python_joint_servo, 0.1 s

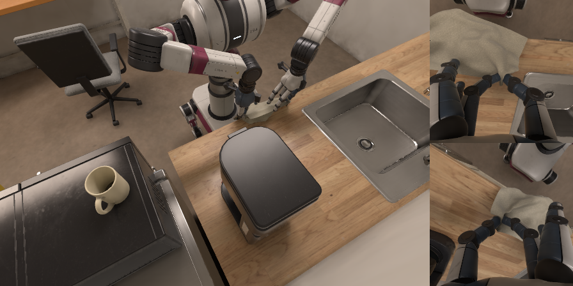R joints 130 28 58 121 -68 -64 -45, 417 -96 997, -1 0 -100, -57 82 1, 0, tips 0 -10 145, 23 87 141, 0 7 147, -23 78 145. L joints 140 21 45 116 124 53 156, 445 105 1003, -1 -1 -100, 1 100 -1, 0, tips 0 10 145, 23 -78 145, 0 -7 147, -23 -78 145. Torso joints 211. Camera 886 -437 1723, -47 20 -86, 46 88 -5
right.servo_j([2.265, 0.481, 1.015, 2.116, -1.191, -1.113, -0.784])
right.gripper.move(0.000)
right.move_thumb(0.000, -0.010, 0.145)
right.move_index(0.023, 0.087, 0.141)
right.move_middle(0.000, 0.007, 0.147)
right.move_ring(-0.023, 0.078, 0.145)
left.servo_j([2.440, 0.364, 0.777, 2.032, 2.167, 0.932, 2.728])
left.gripper.move(0.000)
left.move_thumb(0.000, 0.010, 0.145)
left.move_index(0.023, -0.078, 0.145)
left.move_middle(0.000, -0.007, 0.147)
left.move_ring(-0.023, -0.078, 0.145)
torso.move(0.211)

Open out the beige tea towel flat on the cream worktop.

right.servo_j([2.213, 0.460, 0.995, 2.018, -1.213, -1.108, -0.850])
right.move_thumb(0.000, 0.006, 0.137)
right.move_index(0.023, 0.089, 0.140)
right.move_middle(0.000, -0.018, 0.133)
left.servo_j([2.368, 0.344, 0.767, 1.930, 2.145, 0.937, 2.681])
left.move_thumb(0.000, -0.006, 0.137)
left.move_middle(0.000, 0.018, 0.133)
torso.move(0.212)
